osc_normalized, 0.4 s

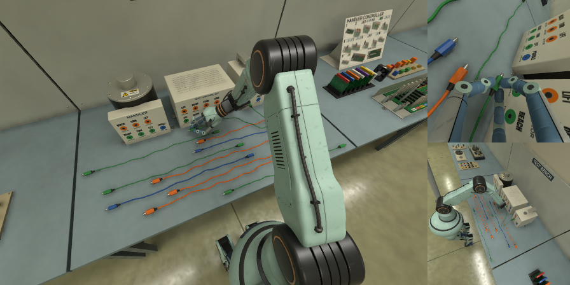R 551 76 56, 22 76 -61, 92 6 40, 12, tips 0 -15 146, 10 6 145, -13 9 146. Base. Head -22 55. Camera 39 183 670, 53 -22 -82, -38 -93 0

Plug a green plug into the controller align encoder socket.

[-0.054, -0.114, 0.073, -0.004, 0.013, -0.387, 1.00, 0.000, 0.000, 0.000, 0.000, 0.000, 0.000, -0.004, -0.006, 0.003, 0.000, 0.000, 0.000, 0.000, 0.000]
